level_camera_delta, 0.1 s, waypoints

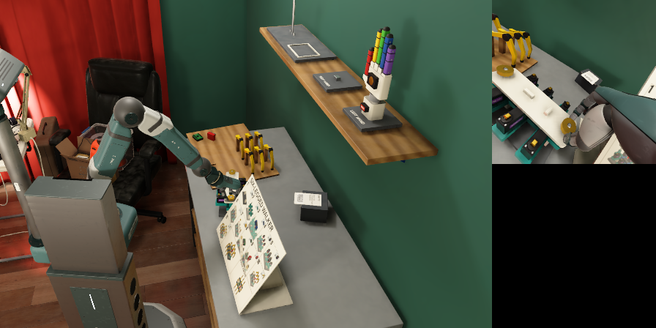R -57 1147 1376, -2 98 19, 99 0 11, 13, tips 9 27 124, 16 66 125, 7 45 63. Base. Camera 1258, 0 58 81, 100 0 0

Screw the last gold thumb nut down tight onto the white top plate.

R501500500500500500506t502495500i501505500m500500501 B500500499
